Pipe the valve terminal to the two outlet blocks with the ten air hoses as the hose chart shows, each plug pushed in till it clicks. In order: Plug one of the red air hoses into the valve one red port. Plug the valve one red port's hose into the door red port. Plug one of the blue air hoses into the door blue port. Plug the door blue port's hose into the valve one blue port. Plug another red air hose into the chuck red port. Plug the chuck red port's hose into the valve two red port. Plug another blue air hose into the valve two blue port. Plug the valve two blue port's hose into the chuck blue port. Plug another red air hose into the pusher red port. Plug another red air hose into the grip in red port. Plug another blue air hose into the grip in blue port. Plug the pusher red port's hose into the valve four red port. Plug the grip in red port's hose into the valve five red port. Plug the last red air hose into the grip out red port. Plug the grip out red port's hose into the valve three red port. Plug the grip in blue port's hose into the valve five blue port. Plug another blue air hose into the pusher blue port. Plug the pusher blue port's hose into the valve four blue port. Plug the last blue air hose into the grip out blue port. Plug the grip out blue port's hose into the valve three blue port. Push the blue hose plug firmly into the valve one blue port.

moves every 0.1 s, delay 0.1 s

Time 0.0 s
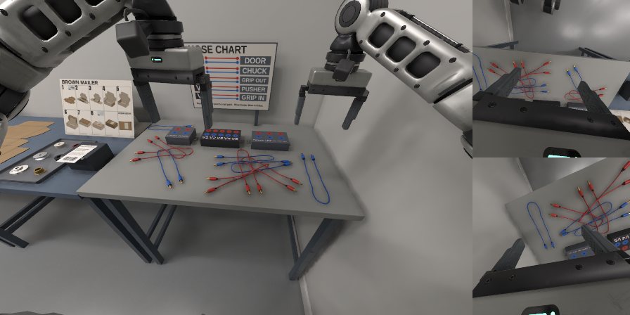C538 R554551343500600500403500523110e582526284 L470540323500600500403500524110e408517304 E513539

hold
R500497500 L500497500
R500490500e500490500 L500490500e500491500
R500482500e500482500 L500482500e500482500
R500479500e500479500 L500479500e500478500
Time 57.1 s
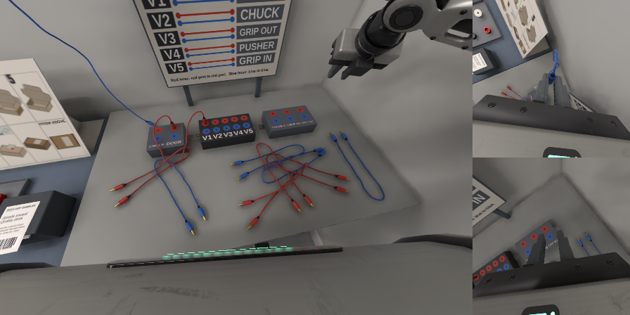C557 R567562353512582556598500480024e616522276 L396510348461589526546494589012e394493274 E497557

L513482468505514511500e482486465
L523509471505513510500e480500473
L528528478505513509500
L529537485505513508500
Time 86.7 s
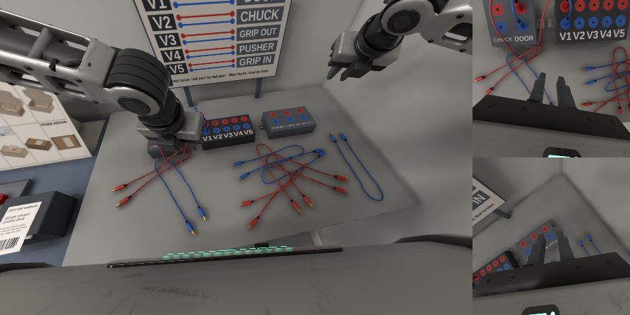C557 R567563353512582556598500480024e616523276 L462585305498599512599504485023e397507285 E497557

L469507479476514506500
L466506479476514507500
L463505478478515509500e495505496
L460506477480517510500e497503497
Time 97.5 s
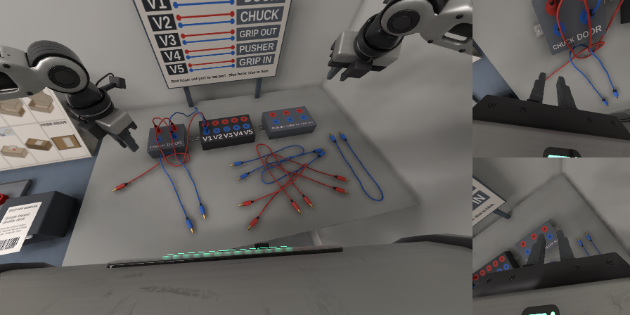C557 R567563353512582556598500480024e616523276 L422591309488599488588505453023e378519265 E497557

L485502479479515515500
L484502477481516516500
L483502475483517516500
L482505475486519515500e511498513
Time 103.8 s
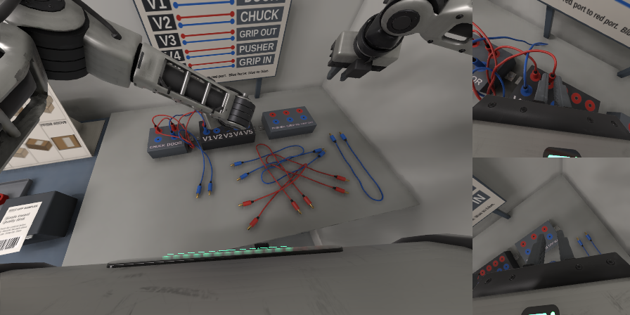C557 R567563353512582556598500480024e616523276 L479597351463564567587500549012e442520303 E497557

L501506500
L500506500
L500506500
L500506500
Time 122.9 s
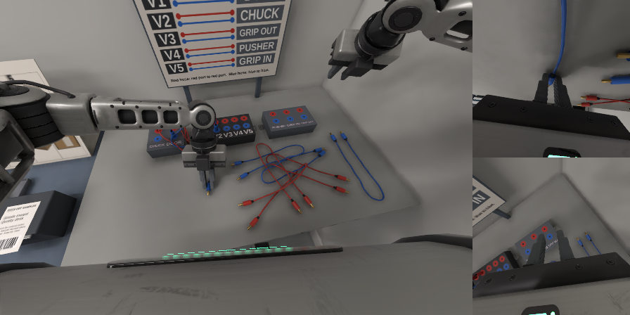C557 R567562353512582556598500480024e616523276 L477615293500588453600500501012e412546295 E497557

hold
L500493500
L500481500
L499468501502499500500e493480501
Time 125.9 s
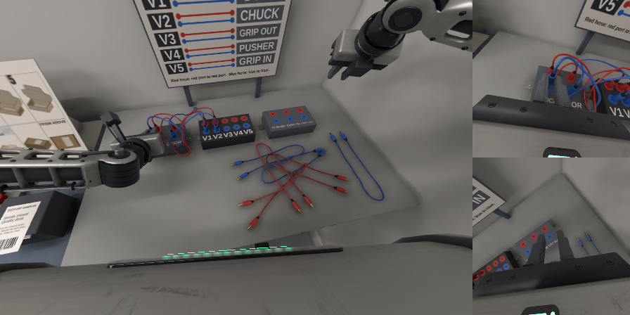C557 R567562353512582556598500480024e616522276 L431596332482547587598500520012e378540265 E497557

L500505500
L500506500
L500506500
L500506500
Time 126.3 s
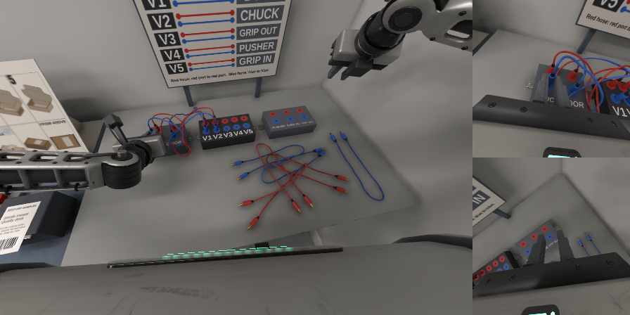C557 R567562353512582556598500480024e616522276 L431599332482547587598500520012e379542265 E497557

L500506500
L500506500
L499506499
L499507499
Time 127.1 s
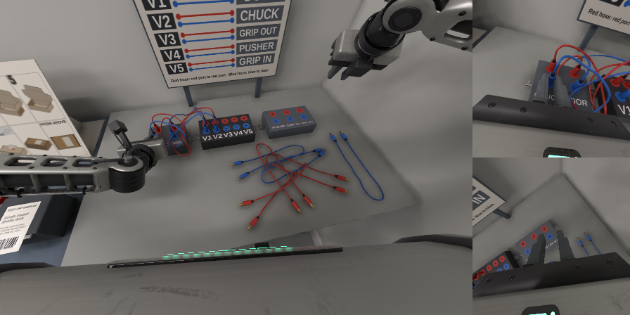C557 R567562353512582556598500480024e616522276 L431602333483545588598500520012e379544266 E497557

L499512499
L499512499
L500501501500500500500
L499501500498500500500
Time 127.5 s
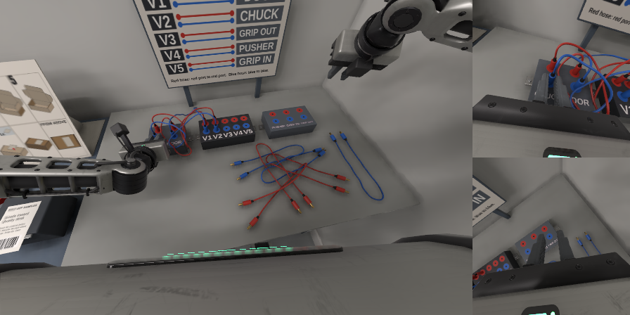C557 R567562353512582556598500480024e616522276 L431603333482544588598500520012e380545266 E497557

hold
hold
hold
hold
L499501499498500500500
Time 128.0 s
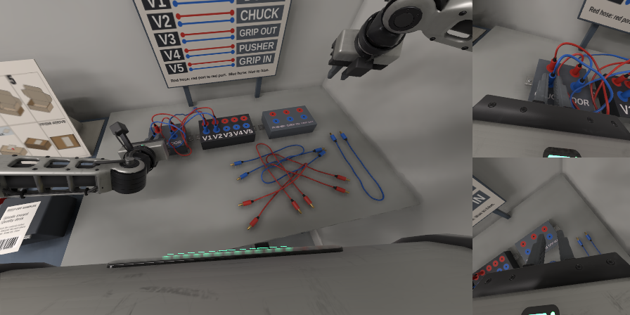C557 R567562353512582556598500480024e616522276 L431603333483545588598500519012e380544266 E497557

L499500499
L499499499
L499499499499499500500
hold
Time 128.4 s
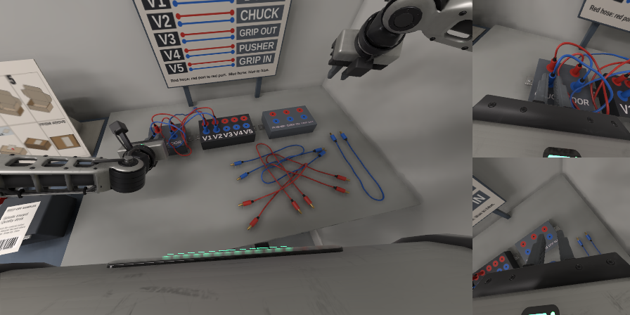C557 R567562353512582556598500480024e616522276 L431603333483547587598500519012e379544265 E497557

hold
L500500500500500500500
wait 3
R488506500499503500500 L500500500500500500515
R475512499498506500500 L500498498500500500511
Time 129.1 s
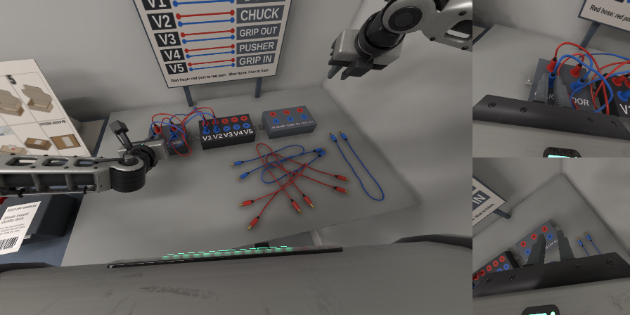C557 R565563353513582555598500478024e614522278 L431603333483547587598500519017e379544266 E497557

R466516493497510500500 L502490490
R462518484496513500500 L505479482500499500500
R461517473493515501500 L505470476499499500500
R463515466491516502500 L503465477498500500500
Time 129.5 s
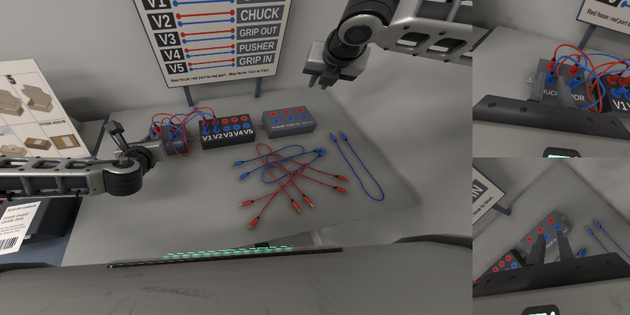C557 R549571346522586546592498461024e603523291 L433594325482547586598500520023e377542262 E497557

R465514461489518504500 L495462494497499499500
R466515458487519506500 L487462515495499499500
R468515457486519508500 L482467530494499499500
R470514457485520510500 L481471535494499499500
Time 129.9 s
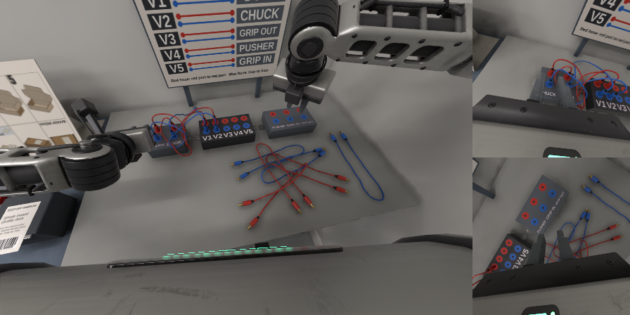C557 R536576331524593526580496440024e591526300 L429580327482553583598500521023e374533257 E497557

R472514457484520512500e491509506 L481472537494499498500
R473514457484519514500e497504502 L481472537494499498500e501482503
R474514458485518516500e504516497 L483473537495499499500
R474514459486518518500 L484474536496499499500
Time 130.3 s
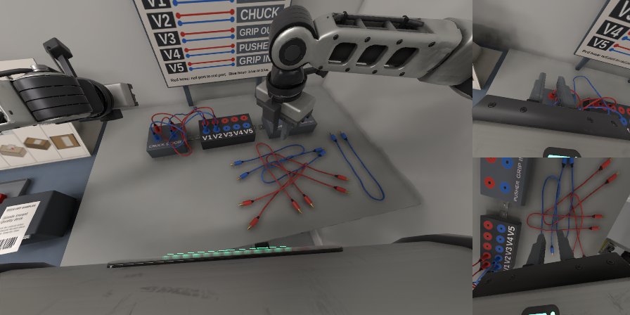C557 R522583309507600496558493419024e590531301 L420566346482561577597500523023e374525259 E497557

R476514460487518520500 L486478530496500499500
R478514461488517520500 L488483522498500499500
R479516460489516521500 L493490512
R480518461490515521500
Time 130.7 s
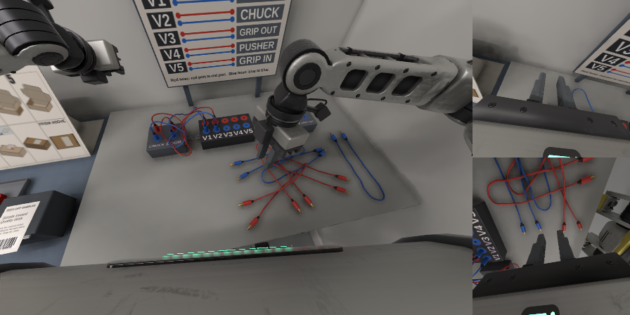C557 R513588294479596481540491409024e597542294 L415559356483564575597500523023e376522262 E497557

R483520468492513519500
R487521476495510515500
R493520486497506510500
R498518494499503505500
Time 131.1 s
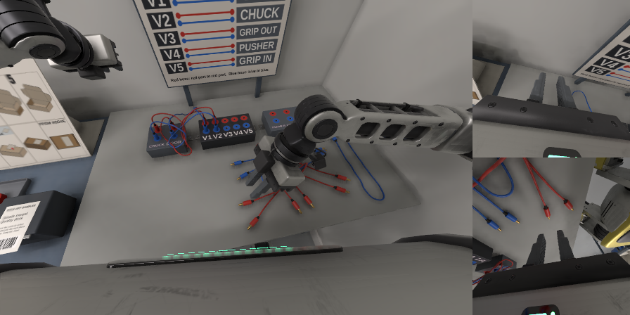C557 R506598280451584478526489404024e604551284 L415558356483564575597500523023e376522262 E497557

R500511499
R500504500
hold
hold
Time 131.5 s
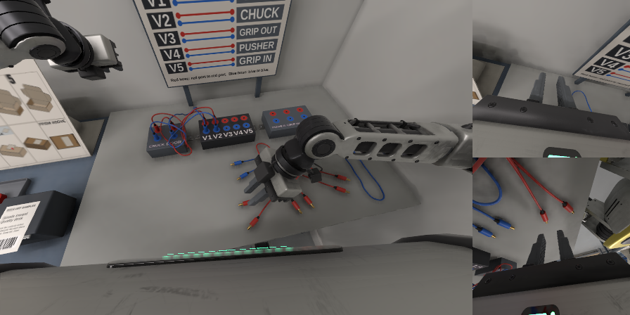C557 R506601280450584478525490404024e605553283 L415558356483564575597500523023e376522262 E497557

R499511501499500501500
R499522502499500502500
R500525502
R501522502500499501500
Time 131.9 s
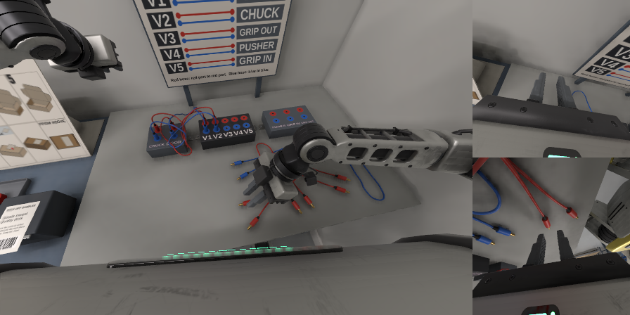C557 R506609281448583477525489404024e605556281 L415558356482564575597500523023e376522262 E497557

R500516501
R500511500
R500507500
R501504500
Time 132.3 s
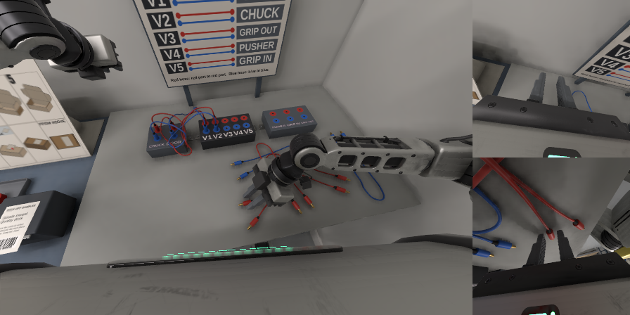C557 R506614281448582477526489404024e604558280 L415558356482564575597500523023e376522262 E497557

hold
hold
hold
R500500500500500500476
hold
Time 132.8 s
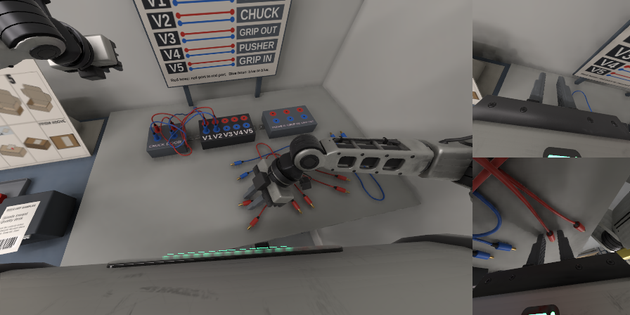C557 R506615281448582477526489404012e605558280 L415558356482564575597500523023e376522262 E497557

hold
hold
R500493500e500494503
R500481500500499499500
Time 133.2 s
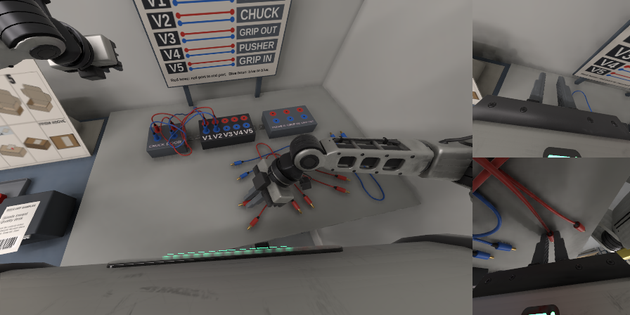C557 R506614281448582477526489404012e605557281 L415558356482564575597500523023e376522262 E497557

R502470502502495495500
R505462506504489489500
R509461514507485485500
R513468525509482482500
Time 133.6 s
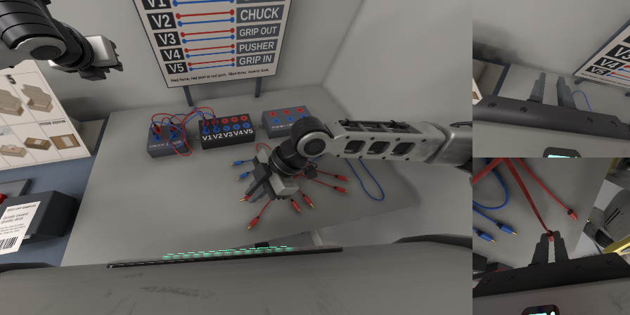C557 R508601283460589476535490407012e600549290 L415559356482564575597500523023e376522262 E497557

R516476533510481481500
R518484538512480482500
R519490540513480483500
R518492540514481484500
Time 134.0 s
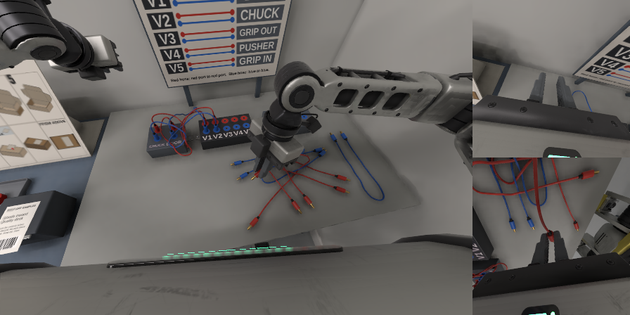C557 R515591298492599485559493419012e590539299 L415559356482564575597500523023e376522262 E497557

R516492540516481485500e487480510
R515493540517481486500e488479508
R514493541518481487500
R514493541519481488500
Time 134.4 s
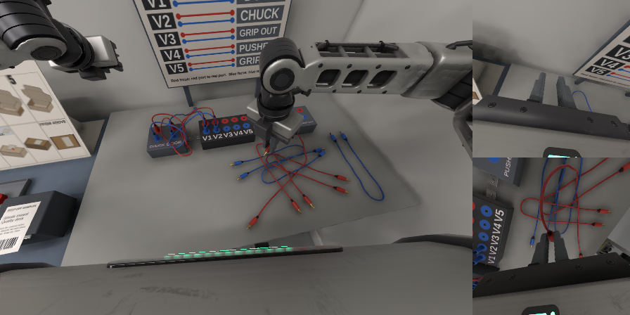C557 R523587318517598514580495441012e585530303 L415558356482564575597500523023e376522262 E497557

R513492541520481490500
R512491541520482491500
R512490543521482493500
R511490545522481494500
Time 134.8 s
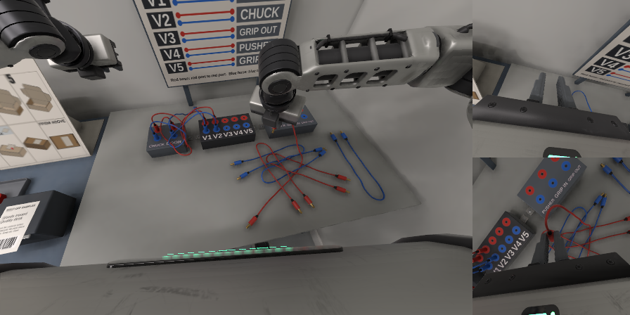C557 R529583337521585548593497464012e588526302 L415558356483564575597500523023e376522262 E497557

R510494547522481496500
R509499549522482497500
R506509544520484499500
R502522534517486500500e510517493
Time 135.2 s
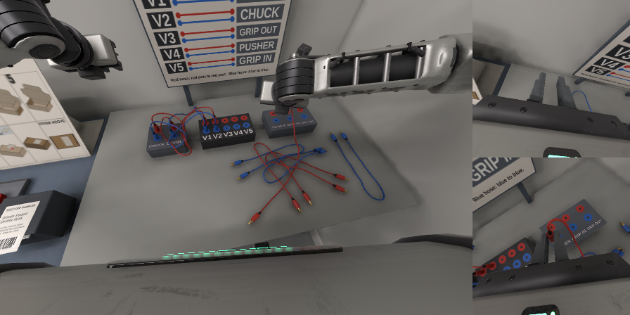C557 R532582355511567574599498487012e595529298 L415558356483564575597500523023e376522262 E497557

R500528521512490500500e503517497
R500529509505495501500
R500523503501498501500
R500513501 L500500500499500500500
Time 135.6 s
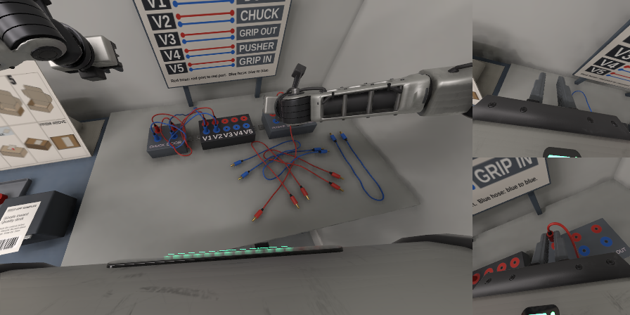C557 R532594363501556583600500499012e595536297 L415559356482564575597500523023e376522262 E497557

L500500500
R500501499
hold
hold
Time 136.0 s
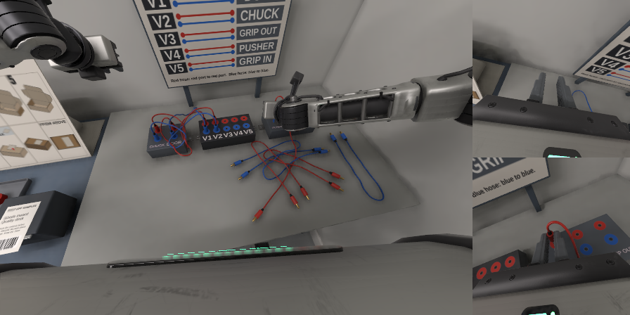C557 R532596363501556583600500499012e595536297 L415559356482564574597500523023e376522262 E497557

hold
hold
hold
R501502500
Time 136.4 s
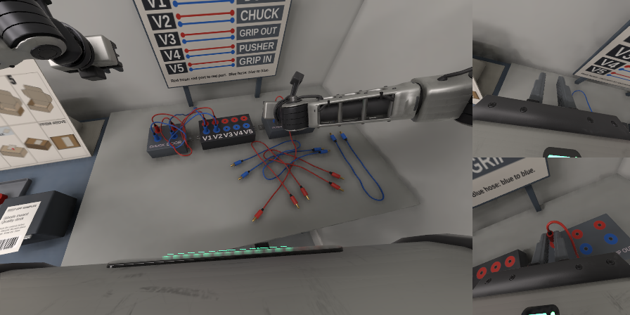C557 R532596363501556583600500499012e595536297 L415559356482564574597500523023e376522262 E497557

R501504500
R501506500
R500506500
R500506500
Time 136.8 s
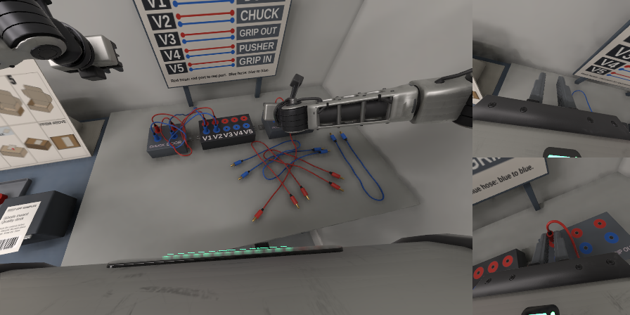C557 R533598363501556583600500499012e595538297 L415559356482564574597500523023e376522262 E497557

R500505500
R500505500
R500506500
R500507500
